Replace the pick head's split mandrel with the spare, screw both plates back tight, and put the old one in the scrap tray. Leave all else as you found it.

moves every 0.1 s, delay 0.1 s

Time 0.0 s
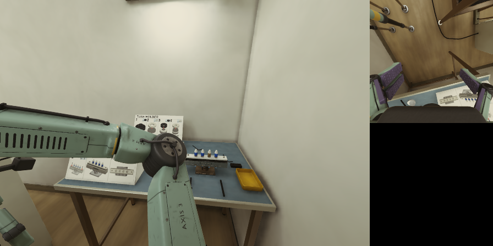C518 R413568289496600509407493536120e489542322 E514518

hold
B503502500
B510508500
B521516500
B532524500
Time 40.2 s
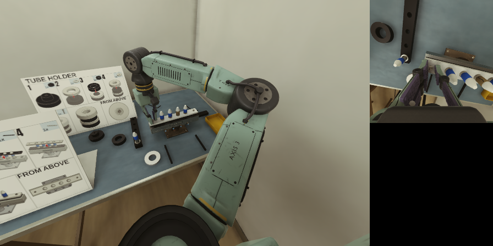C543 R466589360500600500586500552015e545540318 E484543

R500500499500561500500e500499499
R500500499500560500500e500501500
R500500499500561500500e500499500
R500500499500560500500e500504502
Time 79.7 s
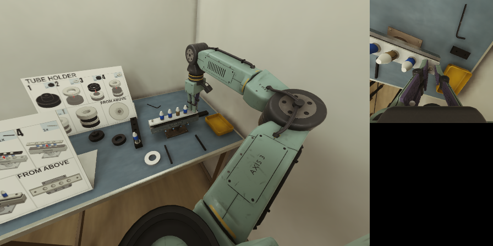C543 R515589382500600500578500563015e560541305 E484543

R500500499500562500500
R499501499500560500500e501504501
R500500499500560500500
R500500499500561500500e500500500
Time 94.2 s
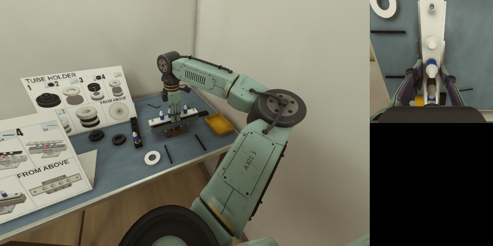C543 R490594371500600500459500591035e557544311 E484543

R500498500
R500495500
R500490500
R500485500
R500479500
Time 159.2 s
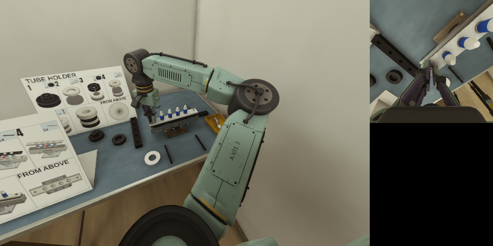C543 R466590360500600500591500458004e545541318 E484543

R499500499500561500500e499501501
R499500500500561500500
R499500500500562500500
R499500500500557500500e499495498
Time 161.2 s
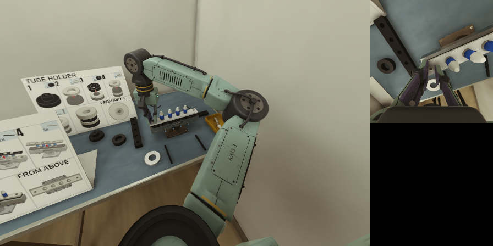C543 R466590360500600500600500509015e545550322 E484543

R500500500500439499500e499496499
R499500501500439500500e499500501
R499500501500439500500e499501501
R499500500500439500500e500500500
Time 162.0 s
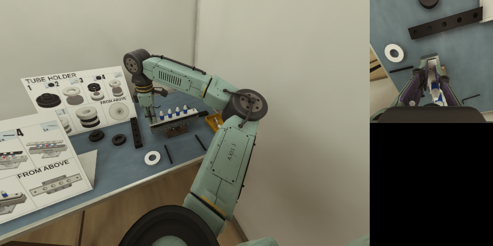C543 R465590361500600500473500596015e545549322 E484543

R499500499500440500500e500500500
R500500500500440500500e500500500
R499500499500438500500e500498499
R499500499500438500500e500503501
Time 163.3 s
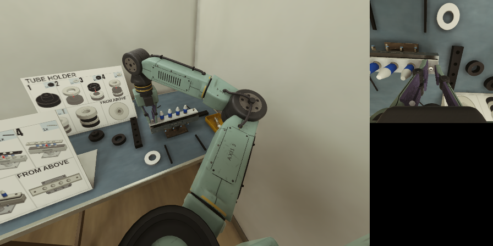C543 R465589360500600500410500456015e544550323 E484543

R500500500500529500500
R500500500500545500500e501485494
R499500500500554500500
R499500500500556500500e500481492
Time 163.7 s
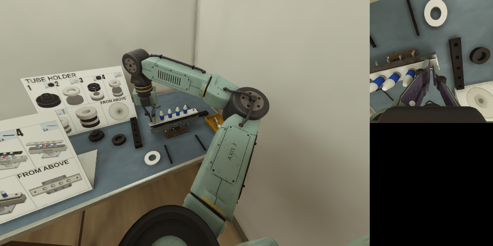C543 R465590360500600500400500493005e544547321 E484543

R500500501500557500500
R500500500500557500500e500495497
R500500500500557500500
R500500500500556500500e501502500
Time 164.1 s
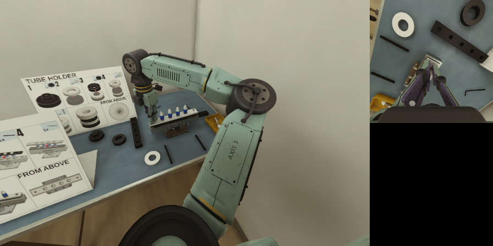C543 R465590360500600500426500567004e544541319 E484543

R500500500500557500500
R500500500500556500500e502501500
R500500500501556500500
R500500500501555500500e502503500
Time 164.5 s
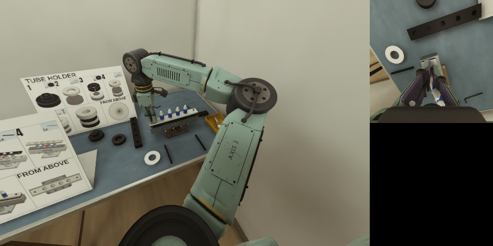C543 R465590361500600500499500600004e544541319 E484543

R500500499500557500500e502504500
R500500499500556501500
R500500499500557501500e502500499
R500500499500557500500
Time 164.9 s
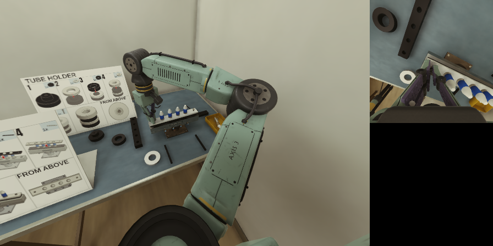C543 R466590360500600500571500571004e545540318 E484543

R500500499500556500500e501503501
R500500499500556500500
R500500499500556500500e500504502
R499500499500557500500
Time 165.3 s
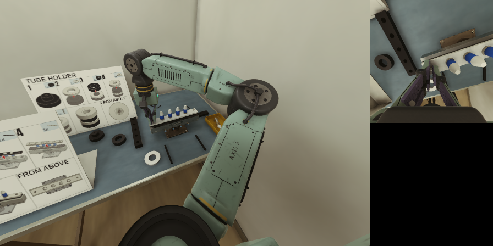C543 R466590360500600500600500497004e545541318 E484543

R499500499500556500500e500501500
R499500499500555500500e500500500
R499500499500556500500e500502501
R499500499500557500500e500501501
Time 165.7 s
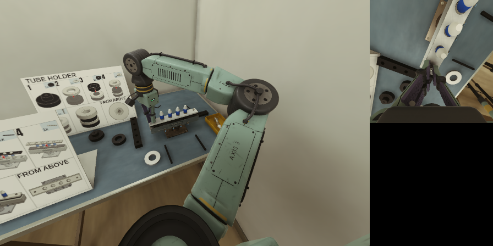C543 R466590360500600500567500426004e545541318 E484543

R499500499500556500500
R499500500500553500500
R499500500500534500500
R500500500500486500500e500504502
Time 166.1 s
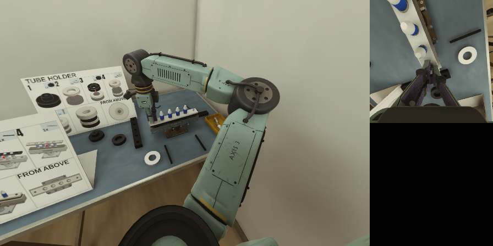C543 R465590360500600500494500400004e545539318 E484543

hold
R500500500500487500500
hold
hold
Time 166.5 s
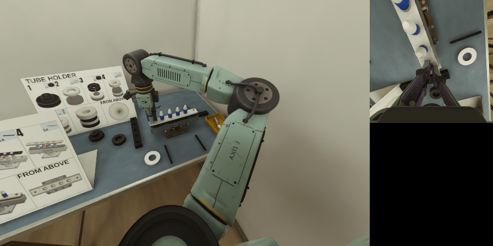C543 R465590360500600500506500400004e545540318 E484543

R500500500500500500512
hold
hold
hold
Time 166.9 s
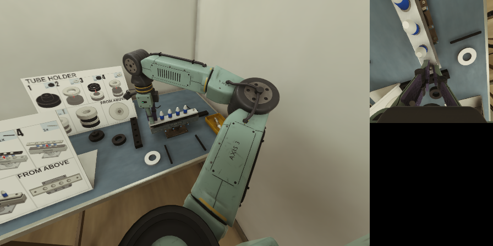C543 R465590360500600500506500400012e545540318 E484543

hold
hold
R500493500500492500500
R500486500500482500500
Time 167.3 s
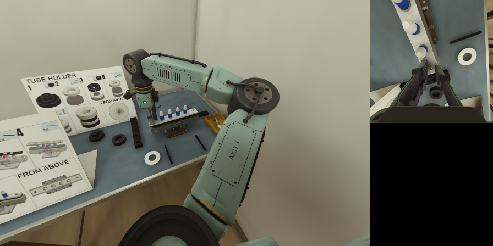C543 R466590360500600500507500400018e545540318 E484543

R500475500500468500500
R502468501500455500500e495501504
R508469503500447500500e497504504
R514477506500444500500e501509504
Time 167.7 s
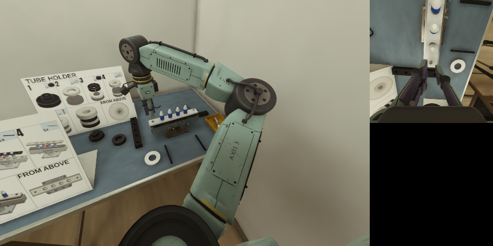C543 R466579360500600500555501417018e544541319 E484543

R522487510500443499500e505514503
R527495513500443499500e510510498
R529499513500445499500e512505494
R531499513500445499500e513502492
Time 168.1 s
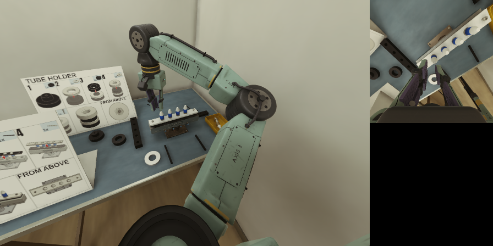C543 R475574364500600500599500483018e546545319 E484543

R530499513500446500500e512500491
R529499514500446500500e511500492
R528499513500444500500e510497491
R527500512500442499500e509492489
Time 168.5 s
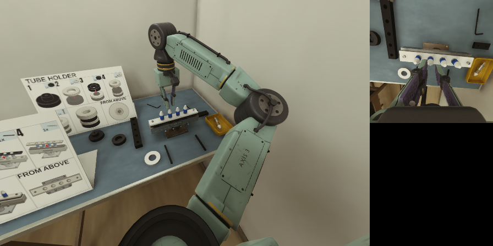C543 R488574370499600500582501557018e552546316 E484543

R526501511500442499500e508493490
R524501511500442500500e507495491
R524501511500443500500e507499493
R523501511501443500500e506498493
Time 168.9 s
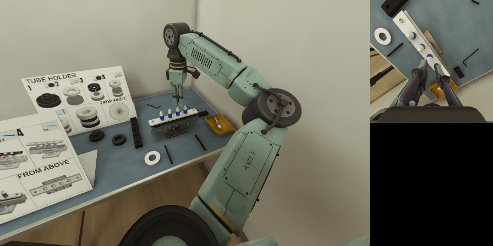C543 R499574375500600499513501599018e555544312 E484543

R523501511501442500500e506503496
R524501510500442500500e505501496
R523502510500443500500e504501497
R521503510500442500500e504505498
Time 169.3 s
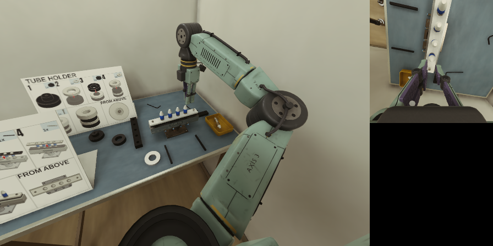C543 R509574379500600499435500576018e557544310 E484543

R516510507501443500500e505503497
R511517505501443500500e507506496
R506522502500446500500e507513499
R501524501500453500500e507519501
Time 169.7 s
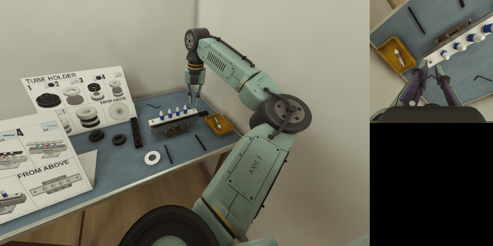C543 R515579382500600500400500504018e559546309 E484543

R499522500500467500500e505516502
R500517500500482500500
R500510500500493500500
R500506500
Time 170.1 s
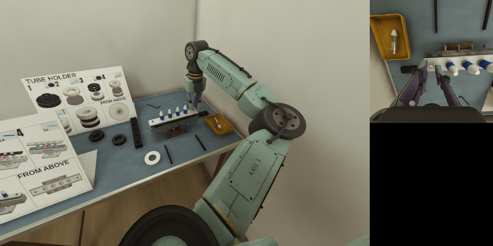C543 R515587382500600499406500465018e562552310 E484543

R500503500
hold
hold
R500500500500500500482
hold
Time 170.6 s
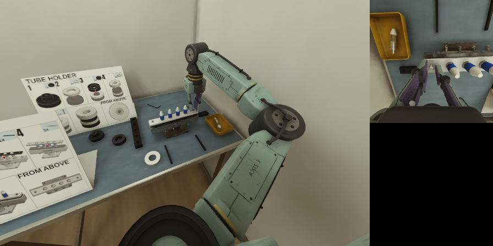C543 R515589382500600500407500464018e562554310 E484543

hold
hold
hold
hold
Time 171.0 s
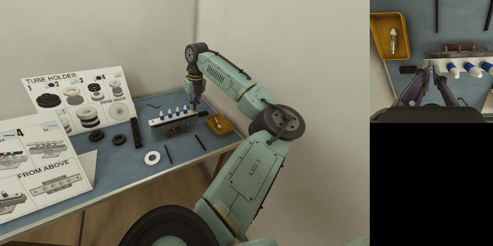C543 R515589382500600499407500464006e562554310 E484543

hold
hold
R500500501501508500500
R500500501501530499500e501494496
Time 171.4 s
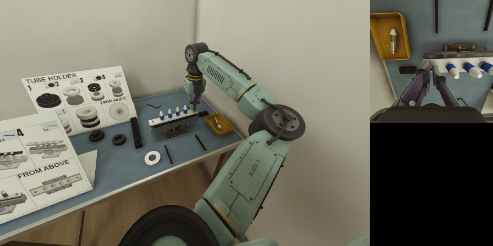C543 R515589382500600499406499465004e562554310 E484543

R500501500501550499500
R500501501501560500500e500490496
R500501501500562500500
R501501501500563500500e499488496
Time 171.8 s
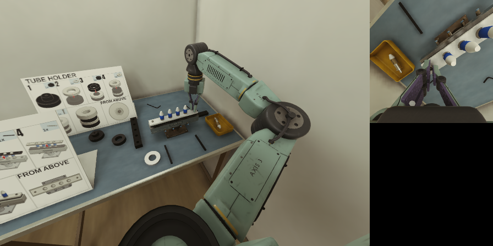C543 R514589382500600500406500535004e562551309 E484543

R501501501500561500500
R501501500500562500500e498486495
R501501500500561500500
R501501500500561500500e498486495
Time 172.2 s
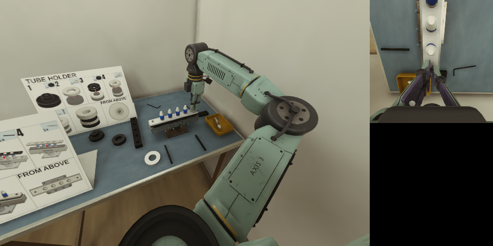C543 R515588382500600500468500595004e561546307 E484543

R501501500500562500500
R501501500500562500500
R501501499500561500500e500498498
R501501499500562500500
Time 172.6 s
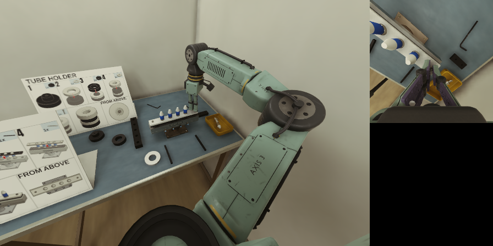C543 R515589382500600500554500584004e561541305 E484543

R501501499500562500500e501501499
R501501499500561500500
R500501499500562500500
R500501499500563500500e502501498
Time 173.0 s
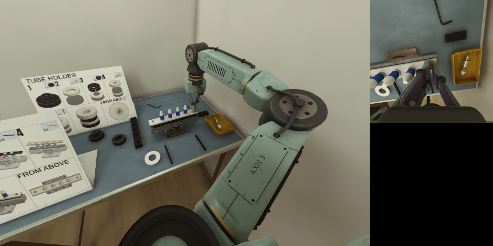C543 R515589382500600500599500512004e561541305 E484543

R500501499500562500500
R500501499500561500500e502504500
R500501499501561500500
R499501499501562500500e502503500
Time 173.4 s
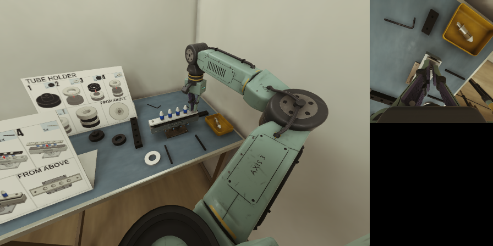C543 R515589382500600500571500430004e561540305 E484543

R499501499500562500500
R499501500500561501500
R499501500500562500500e500500499
R499501500500563500500
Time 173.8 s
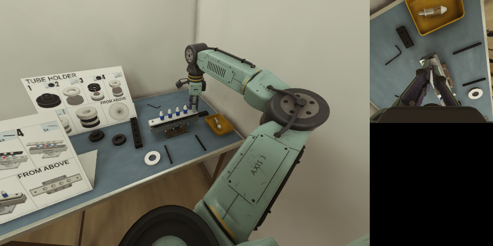C543 R515589382500600500489500401004e561540305 E484543

R499501500500554500500
R500501500500533500500
hold
hold
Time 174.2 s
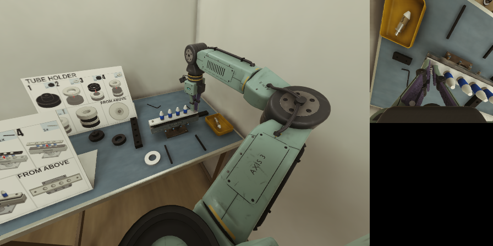C543 R515589382500600500433500425004e560539304 E484543

R500501500500495500510
R500501500500487500509
R500501499500469500500
R501500500500451500500e504512503
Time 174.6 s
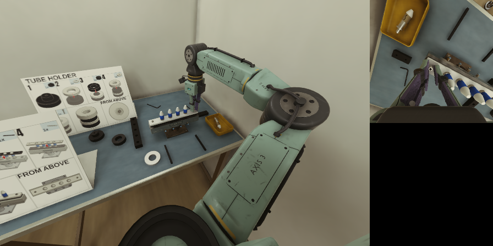C543 R515589381500600500444500417015e560539304 E484543

R501500500500441500500
R501500500500439500500e503513504
R501500500500439500500
R501500501500439499500e501510504
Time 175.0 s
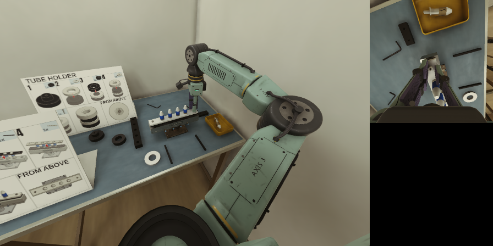C543 R515589381500600501523501403015e562545306 E484543

R500500501500439500500
R500500501500439500500e501511504
R501500501499438500500
R501500501500438499500e499498500
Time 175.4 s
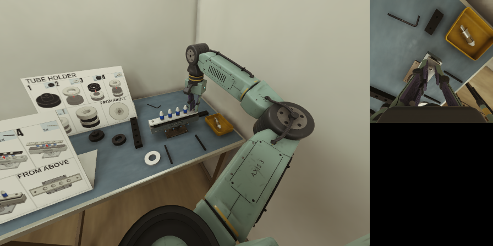C543 R515589382500600501590501456015e563550307 E484543

R499500501500439499500e499495499
R499500500500440499500e499502502
R499500501500439500500e500503501
R500501501500439500500e499495499
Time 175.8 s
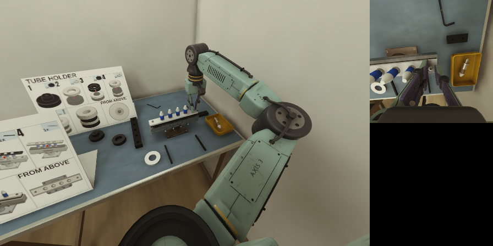C543 R515589382500600500591500541015e562551308 E484543

R500499500500439500500
R499500500500439500500e500507503
R499501501500439500500e499498500
R499500500500439499500e499494499
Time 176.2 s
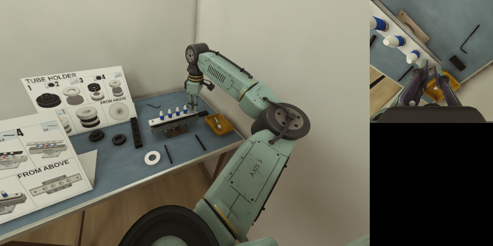C543 R515589382500600500527500596015e562552309 E484543

R499499499500439499500e499500501
R499500500500440500500e499503503
R499501500500440500500e500497499
R499500499500440500500e500497499
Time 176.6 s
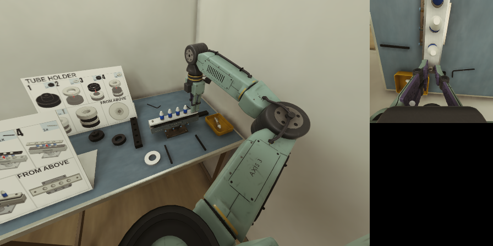C543 R515589382500600500442500582015e562551309 E484543

R500500499500440500500
R500500500500443500500e500498499
R500500500500463500500e499490497
R500499499500486500500
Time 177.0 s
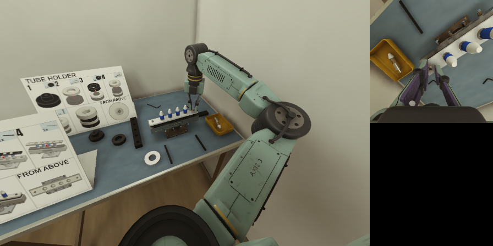C543 R514589382500600500401500513015e562551308 E484543

hold
hold
hold
hold
R500500500500505500485
